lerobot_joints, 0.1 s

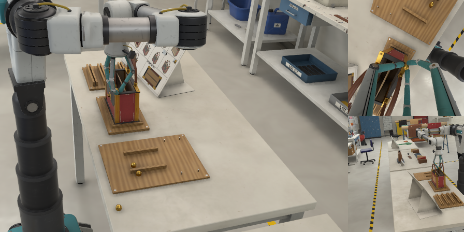R joints 92 19 -101 117 -94 80 108, 316 39 159, 0 0 -100, -99 17 0, 14, tips 0 -13 198, 13 1 199, -10 11 199. Torso joints 477. Base. Camera -138 -1256 909, 41 75 -53, 90 -43 8
{"j1.pos": 91.9, "j2.pos": 19.3, "j3.pos": -100.9, "j4.pos": 117.2, "j5.pos": -93.6, "j6.pos": 80.4, "j7.pos": 107.8, "grip.pos": 8, "thumb_x.pos": 0.0, "thumb_y.pos": -12.8, "thumb_z.pos": 198.4, "index_x.pos": 13.1, "index_y.pos": 1.4, "index_z.pos": 199.1, "middle_x.pos": -9.8, "middle_y.pos": 10.5, "middle_z.pos": 198.6, "t1.pos": 476.5, "forward.pos": 0.0, "left.pos": 0.0, "turn_left.pos": 0.0}

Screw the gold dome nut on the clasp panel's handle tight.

{"j1.pos": 91.8, "j2.pos": 19.3, "j3.pos": -100.8, "j4.pos": 117.2, "j5.pos": -93.5, "j6.pos": 80.4, "j7.pos": 111.3, "grip.pos": 9, "thumb_x.pos": 0.0, "thumb_y.pos": -13.0, "thumb_z.pos": 198.3, "index_x.pos": 14.2, "index_y.pos": 3.4, "index_z.pos": 199.1, "middle_x.pos": -12.3, "middle_y.pos": 8.8, "middle_z.pos": 198.6, "t1.pos": 476.5, "forward.pos": -0.1, "left.pos": 0.1, "turn_left.pos": 0.0}
